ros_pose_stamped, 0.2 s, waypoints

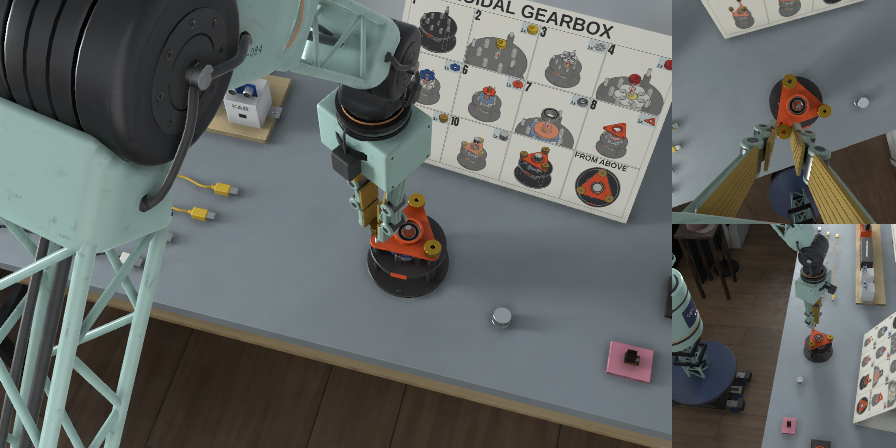R 770 -146 155, -1 -1 -100, -48 -88 1, 24. Camera 158 -328 1204, 48 19 -86, 29 -96 -6
pose: {position: {x: 0.7696, y: -0.1460, z: 0.1545}, orientation: {x: 0.969, y: -0.246, z: -0.002, w: 0.005}}
gripper: {position: 0.0242}

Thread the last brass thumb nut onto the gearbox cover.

pose: {position: {x: 0.7709, y: -0.1435, z: 0.1417}, orientation: {x: 0.981, y: -0.192, z: -0.001, w: 0.000}}
gripper: {position: 0.0124}
